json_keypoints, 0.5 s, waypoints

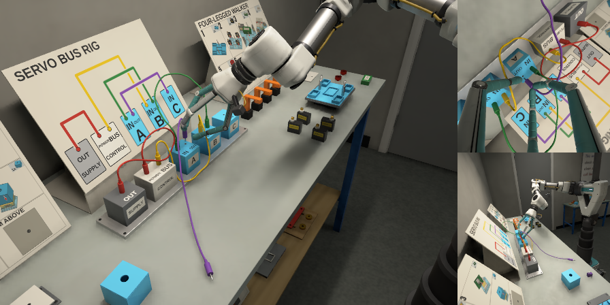R 695 11 122, 65 24 -73, 68 24 69, 20, tips 0 -36 199, 7 0 194, -7 0 194. Base. Camera 215 674 610, 39 -72 -57, -88 -47 -1
{"arm": {"points": [616.9, -17.2, 208.8, 680.8, 6.2, 107.9, 708.3, 15.9, 135.7], "thumb": [0.0, -36.0, 199.1], "index": [6.8, 0.1, 193.6], "middle": [-6.8, 0.4, 194.3]}, "base": [0.0, 0.0, 0.000]}

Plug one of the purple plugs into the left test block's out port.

{"arm": {"points": [616.8, -17.0, 198.8, 679.9, 6.2, 97.2, 708.7, 16.3, 126.1], "index": [-7.9, -1.4, 187.9], "middle": [8.2, -1.7, 188.4]}, "base": [0.0, -0.1, 0.000]}
